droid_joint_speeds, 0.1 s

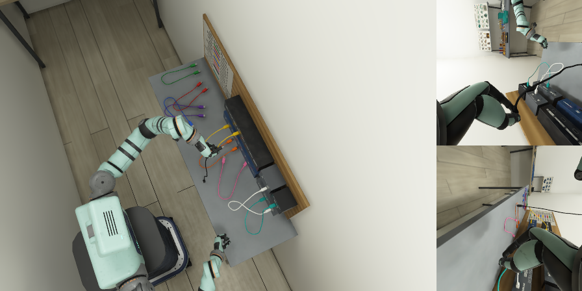R joints 20 56 -25 128 62 -58 -30, 457 -187 950, 71 -8 -70, 11 99 0, 0, tips 13 32 105, 14 47 105, 5 36 62. L joints 83 49 -18 95 114 -105 -15, 540 132 1321, 71 -2 -70, 2 100 0, 1, tips 13 -29 104, 13 -48 106, 6 -38 53. Torso joints 281. Base. Camera 332 -266 2576, 17 31 -94, 90 -43 2

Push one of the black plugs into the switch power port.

[0.00, 0.00, 0.00, -0.01, 0.01, 0.01, -0.01, 1.00, 0.000, 0.000, 0.000, 0.000, 0.000, 0.000, 0.000, 0.000, 0.000, 0.10, -0.25, -0.08, -0.37, -0.24, 0.07, -0.24, 1.00, 0.000, 0.000, 0.000, 0.000, 0.000, 0.000, 0.000, 0.000, 0.000, 0.000, 0.000, 0.000, 0.00]
